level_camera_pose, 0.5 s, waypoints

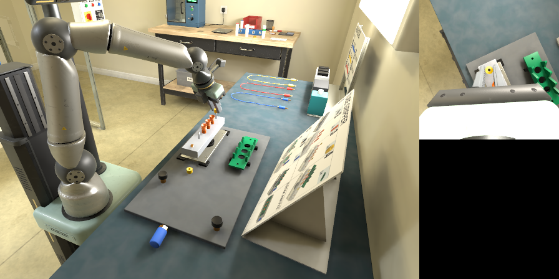R 34 413 863, 33 88 35, 74 0 -68, 17. Camera 529, 1 54 84, 100 -2 0
R508603466533588535574500432017

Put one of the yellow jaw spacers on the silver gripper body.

R508609466533588535574500432011
